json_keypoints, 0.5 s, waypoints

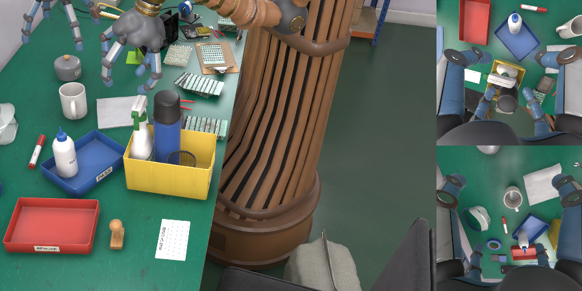R 634 -240 295, 2 0 -100, 0 100 0, 195, tips 0 -110 179, 109 0 179, 0 109 179, -109 0 179. L 625 115 336, 31 -10 -94, 27 -94 19, 102, tips 0 64 179, 58 0 178, 0 -58 179, -58 0 178. Camera 1136 1098 1096, -48 -57 -67, -79 60 6
{"right": {"points": [631.5, -239.7, 415.1, 634.6, -347.7, 295.4, 634.2, -132.3, 294.9], "thumb": [0.0, -109.6, 178.9], "index": [109.4, -0.1, 179.0], "middle": [0.0, 109.4, 179.0], "ring": [-109.4, -0.1, 179.0]}, "left": {"points": [587.0, 127.4, 448.9, 641.4, 58.1, 347.2, 608.1, 172.8, 324.0], "thumb": [0.0, 63.6, 178.6], "index": [57.7, 0.0, 178.4], "middle": [0.2, -57.6, 178.7], "ring": [-57.7, 0.0, 178.4]}}

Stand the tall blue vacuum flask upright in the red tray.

{"right": {"points": [631.4, -238.9, 415.3, 634.5, -347.2, 295.8, 634.1, -131.8, 294.9]}, "left": {"points": [512.4, 181.7, 431.3, 559.1, 107.7, 330.1, 531.5, 219.5, 304.4], "thumb": [0.0, 58.7, 178.8], "index": [58.9, 0.0, 178.8], "middle": [0.2, -58.9, 179.1], "ring": [-58.9, 0.0, 178.8]}}
